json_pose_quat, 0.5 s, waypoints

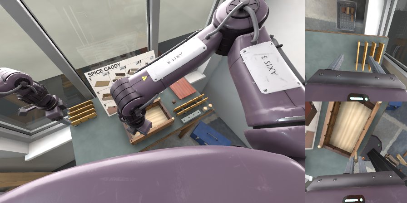R 292 26 199, 0 -1 -100, -63 -77 1, 13. L 442 410 149, 0 0 -100, 94 34 0, 78. Base. Camera 124 -7 712, 52 -8 -85, -15 -99 0
{"right": {"position": [0.292, 0.026, 0.199], "rotation": [0.003, 0.942, -0.337, 0.001], "gripper": 0.013}, "left": {"position": [0.442, 0.410, 0.149], "rotation": [0.003, -0.573, -0.820, 0.000], "gripper": 0.078}, "base": [0.000, 0.000, 0.000]}

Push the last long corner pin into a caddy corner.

{"right": {"position": [0.274, 0.095, 0.181], "rotation": [0.000, 0.942, -0.337, 0.000], "gripper": 0.000}, "left": {"position": [0.442, 0.409, 0.149]}}
